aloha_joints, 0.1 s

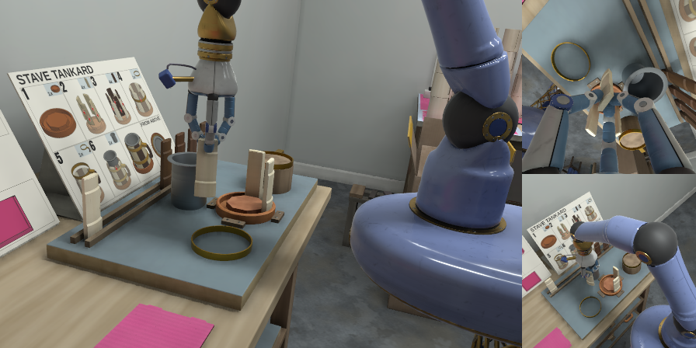R joints -24 22 -20 102 10 56 65, 505 67 979, 1 2 -100, 43 -91 -1, 4, tips 0 -18 145, 5 3 144, -5 3 144. Torso joints 518. Base. Camera 179 833 1220, 26 -91 -33, -95 -31 9
[-0.420, 0.392, -0.349, 1.782, 0.176, 0.982, 1.131, 0.03, 0.000, -0.018, 0.145, 0.005, 0.003, 0.144, -0.005, 0.003, 0.144, 0.518, 0.000, 0.000, 0.000]

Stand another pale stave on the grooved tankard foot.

[-0.463, 0.296, -0.430, 1.946, 0.169, 0.932, 1.397, 0.05, 0.000, -0.001, 0.137, -0.014, -0.008, 0.130, 0.014, -0.008, 0.129, 0.518, 0.000, 0.000, 0.000]
